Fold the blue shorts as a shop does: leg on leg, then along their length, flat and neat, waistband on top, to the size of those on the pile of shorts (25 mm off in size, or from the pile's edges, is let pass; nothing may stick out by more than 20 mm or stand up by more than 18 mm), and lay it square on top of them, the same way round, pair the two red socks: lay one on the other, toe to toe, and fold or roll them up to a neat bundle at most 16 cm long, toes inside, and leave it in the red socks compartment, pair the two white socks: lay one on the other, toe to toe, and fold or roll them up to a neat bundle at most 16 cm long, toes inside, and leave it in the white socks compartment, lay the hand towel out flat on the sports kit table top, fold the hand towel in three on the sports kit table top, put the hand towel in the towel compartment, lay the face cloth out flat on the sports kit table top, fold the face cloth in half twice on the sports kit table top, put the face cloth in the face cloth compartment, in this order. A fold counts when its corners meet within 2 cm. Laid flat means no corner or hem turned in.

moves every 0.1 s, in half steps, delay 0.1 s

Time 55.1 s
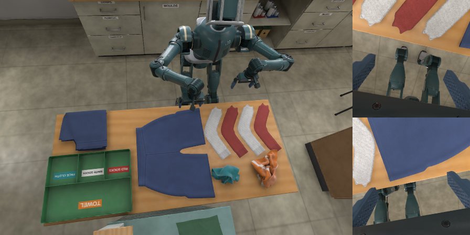C567 R542757375500600500401500488110e493734422 L624759413499600499401499488110e688732442

hold
E490501
E465503
E432505
E401507
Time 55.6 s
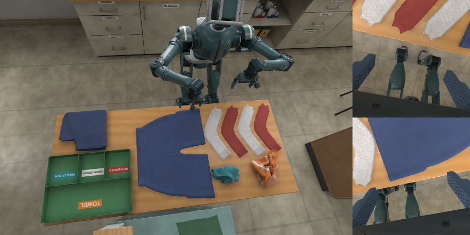C567 R542757375500600500401500488110e493734422 L624759413499600499401499488110e688732442

E386509
E388509
E410507
E445504
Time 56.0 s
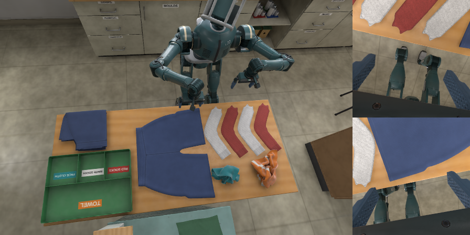C567 R542757375500600500401500488110e493734422 L624759413499600499401499488110e688732442

hold
hold
hold
hold
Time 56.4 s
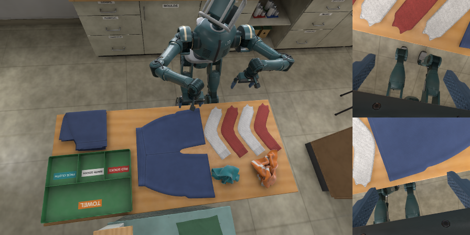C567 R542757375500600500401500488110e493734422 L624759413499600499401499488110e688732442

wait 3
B500498500
B499494500
B498490500
B497487500
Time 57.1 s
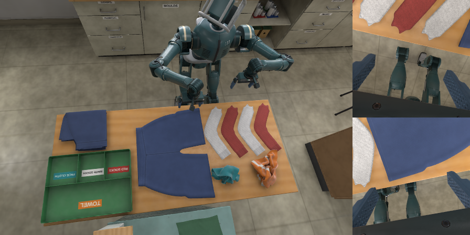C567 R541757375500600500401500488110e492734422 L623759413499600499401499488110e687732442

B496484500
B496480500
B495477500
B494473500
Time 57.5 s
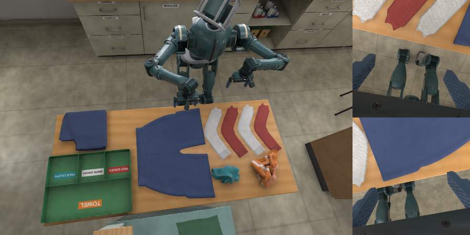C567 R533757376500600500401500488110e485734423 L615759413499600499401499488110e680732443

B494471500
B494468500
B493466500
B492464500
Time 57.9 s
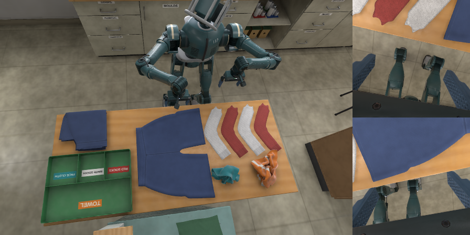C567 R520757377500600500401500488110e473734424 L602759414499600499401499488110e668732444

B492463500
B492462500
B492461500
B492461500
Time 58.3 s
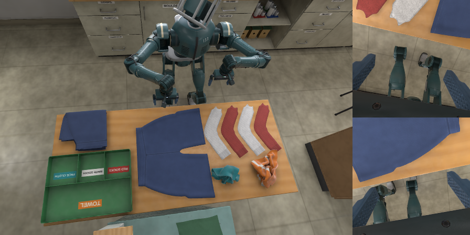C567 R503757379500600500401500488110e457734425 L586759416499600499401499488110e652732445

B492460500
B492461500
B492461500
B492462500
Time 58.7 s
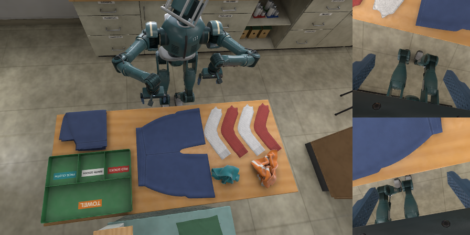C567 R486757380500600500401500488110e440734427 L569759417499600499401499488110e635732447

B492463500
B492465500
B493467500
B494470500
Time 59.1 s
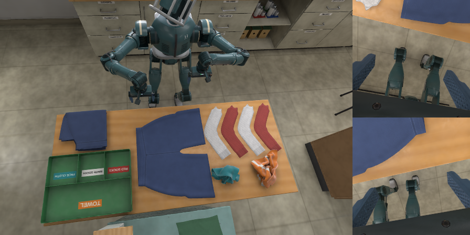C567 R470757382500600500401500488110e424734428 L553759419499600499401499488110e619732448

B494473500
B495475501
B495478500
B496482500
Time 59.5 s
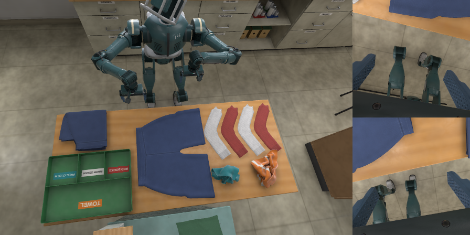C567 R459757383500600500401500488110e411734429 L541759420499600499401499488110e607732449

B497485500
B498488500
B499492500
hold
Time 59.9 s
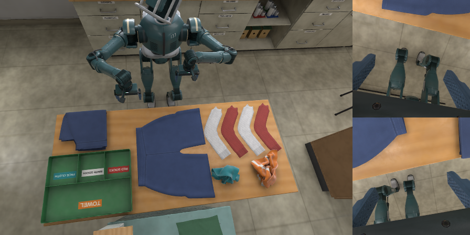C567 R453757383500600500401500488110e405734430 L535759421499600499401499488110e600732450

hold
hold
E510498
E535495
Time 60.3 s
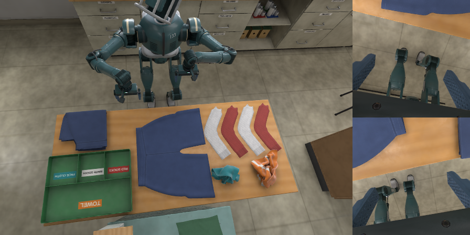C567 R453757383500600500401500488110e404734430 L535759420499600499401499488110e599732450

E569489
E599485
E614482
E609483
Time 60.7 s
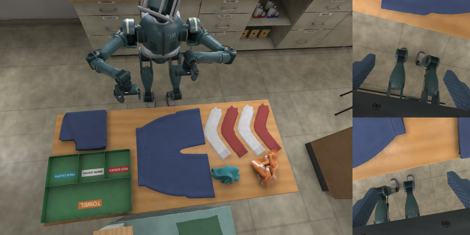C567 R453757383500600500401500488110e404734430 L535759420499600499401499488110e599732450

E585487
hold
hold
hold
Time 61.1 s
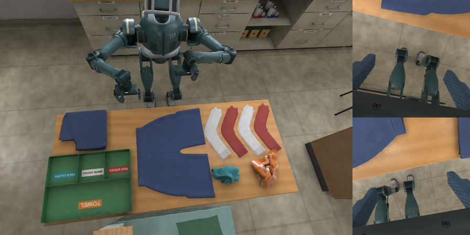C567 R453757383500600500401500488110e404734430 L535759420499600499401499488110e599732450

hold
hold
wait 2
R502504494500508500460e502492500 L508502494500492500460e506490508
R504508486500518500460e504484502 L518504488500482500460e514480516
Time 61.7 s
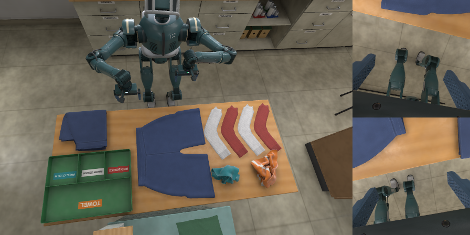C567 R452757383500600500401500488110e404734430 L535759420499600499401499488110e599732450

R507512478500526500460e508480500 L526508481500474500460e515476520
R507516474500530500460e512482498 L529512479500470500460e515478520
R509522472500532500460e514484498 L529518475500468500460e515482520
R511526474500534500460e514488496 L529522475500466500461e514486518
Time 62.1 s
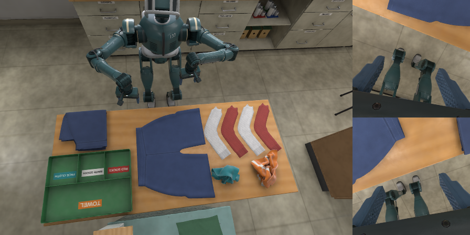C567 R454759379500600501400500505081e406730430 L539761417500600499404499471079e602727454

R511528476498534500468e512498494 L529524477500466500500e512496512
R508532480498532500500e510508492 L529524477500468500500e512506508
R506536480500532500500e510514492 L529532477500468500500
R507538478500534500500 L529538477500466500500
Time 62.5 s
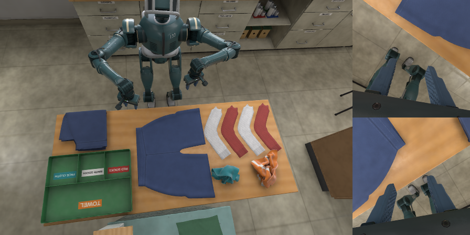C567 R456765374500600500404500529045e408730429 L545765411500600500414499449043e604726456

R507542476500534500500 L527542477498466500500
R507546478500532500500 L523546479498468500500
R507548478500532500500 L521546479500468500500
R507550478500532500500 L520546481500468500500
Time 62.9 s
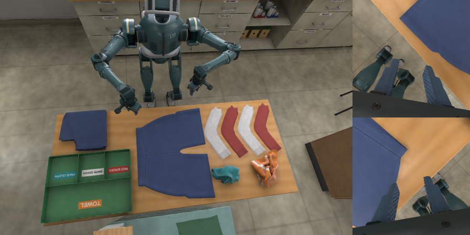C567 R457774369500600501414500552040e411733426 L551774406500600499429499430040e607730457

R507552478498534500500 L522550481500466500500
R508554480498534500500 L522552483500466500500
R510556484500532500500 L520554485500468500500
R510558486500532500500 L522554487500468500500
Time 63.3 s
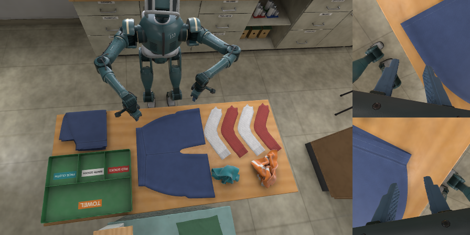C567 R459785364500600500430500571040e415738424 L556785402500600500449499414040e608735457

R508558486500532500500 L522556491500468500500
R506558484498534500500 L522560493498466500500
R506560484498534500500 L520560492498466500500
R506562484500532500500 L518560490500468500500
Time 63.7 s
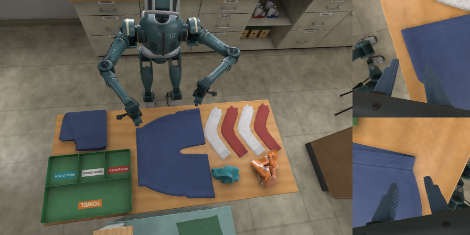C567 R461798361500600500449500586040e418744423 L560797400500600499471499404040e610740458

R506566484500532500500 L518568490500468500500
R508568484500532500500 L516572490500468500500
R504570488498530500500 L514570492500470500500
R500568492498526500500 L510568494500474500500
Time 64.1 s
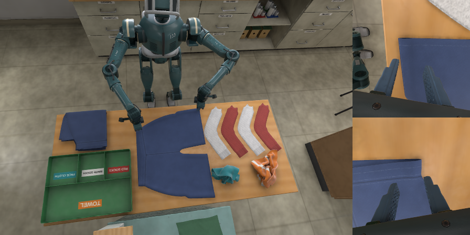C567 R462812357500600500471500596040e423751421 L565811398500600499495499400040e610747458

R498560492500520500500 L508558494498480500500
R502546494500516498500 L506544494498484500500
R502526496 L504526496
R500508498
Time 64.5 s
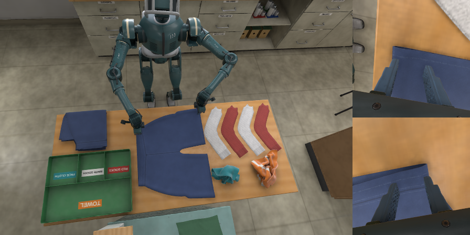C567 R463824356500600500487500599040e427757421 L567824396500600499511499401040e609752457

hold
hold
R500504500 L500504500
R500512500 L500512500
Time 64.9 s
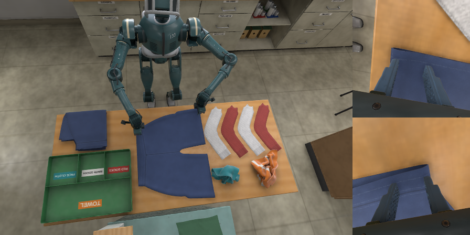C567 R463825355501600500488500599040e427758421 L567825396500600499512499401040e609753457

R500516500 L500516500
R500514500 L500512500
R500508500 L500508500
R500506500 L500508500
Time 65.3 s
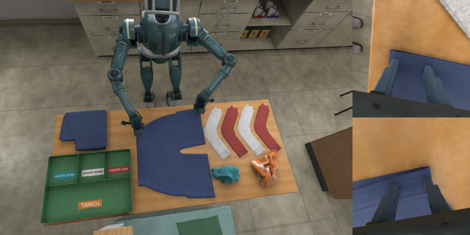C567 R463828355501600500488500599040e428759421 L567827396500600499512499401040e609754457

R500506500 L500508500
R500508500 L500506500
R500506500 L500504500
hold
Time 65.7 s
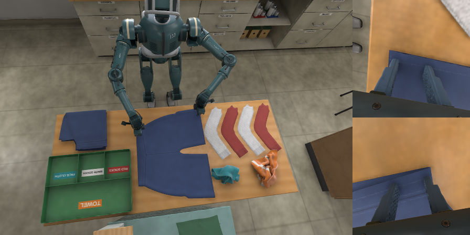C567 R463830355501600500488500599040e428760421 L567829396500600499512499401040e609754456

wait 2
R500502500 L500502500
R500504500 L500504500
R500506500 L500508500
L500508500
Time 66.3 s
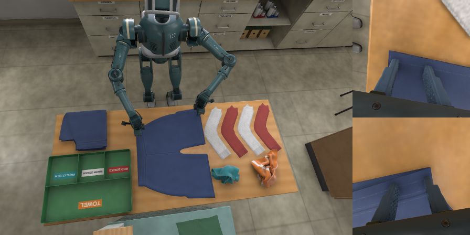C567 R463830355501600500488500599040e428760421 L567829396500600499512499401040e609755456

R500506500 L500508500
R500508500
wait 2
R500508500500500502490 L500508500502500500490
R500508500500500502490 L500508500502500500490
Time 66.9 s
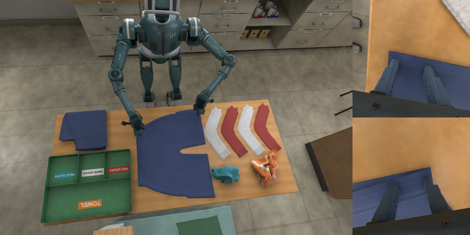C567 R463830355501600499488501599040e428760421 L567829396500600499512499401040e608755456

R500508500500500500490 L500508500502500500490
R500508500502500500490 L500508502500500500490
R500508500502500500490 L500508500500500500490
R500508502502500500490 L502508500500500500490
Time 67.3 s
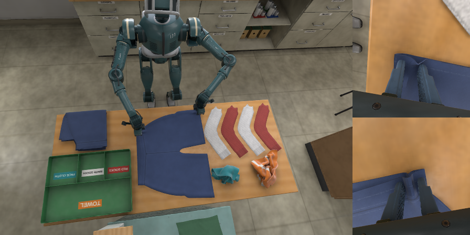C567 R463830355500600500488501599021e429760421 L566829396500600499512499401018e608755456

R498508502500500500490 L502508500502500500491
R498508502500500500494 L502508502502500500494
R498508500500500500494
R498508500502500500495
